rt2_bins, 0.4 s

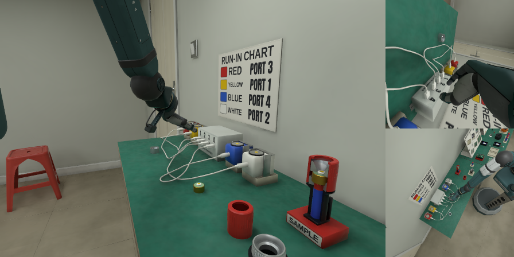R 224 676 919, 67 46 -58, -60 80 -6, 14, tips 15 27 124, 15 68 125, 7 44 75. Base. Camera 354 19 1060, -18 96 -21, 98 18 -1

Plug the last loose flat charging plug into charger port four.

0 121 110 176 117 168 101 149 128 118 128 128 137 128 128 128 128 128 128 128
